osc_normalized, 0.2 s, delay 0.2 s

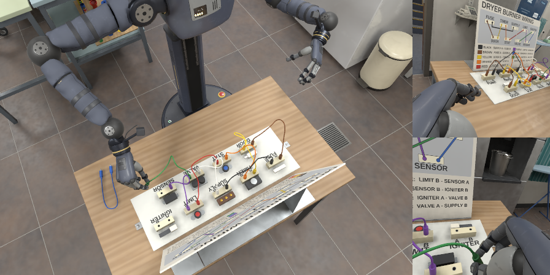R 504 -478 103, 35 29 -89, 81 -57 13, 1, tips 14 36 125, 16 60 126, 7 44 67, -10 41 60, -22 41 54. L 399 237 140, -16 -79 -59, -96 25 -9, 96, tips 15 12 123, 21 -106 124, 4 -106 125, -13 -107 122, -28 -104 102. Camera 941 -442 1131, -42 20 -89, 51 86 -4

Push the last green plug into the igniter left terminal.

[0.170, -0.027, 0.008, 0.167, -0.073, -0.081, 0.99, 0.000, 0.000, 0.000, 0.000, 0.000, 0.000, 0.000, 0.000, 0.000, 0.000, 0.000, 0.000, 0.000, 0.000, 0.000, 0.000, 0.000, 0.000, 0.000, 0.000, 0.000, -1.00, 0.000, 0.000, 0.000, 0.000, 0.000, 0.000, 0.000, 0.000, 0.000, 0.000, 0.000, 0.000, 0.000, 0.000, 0.000]
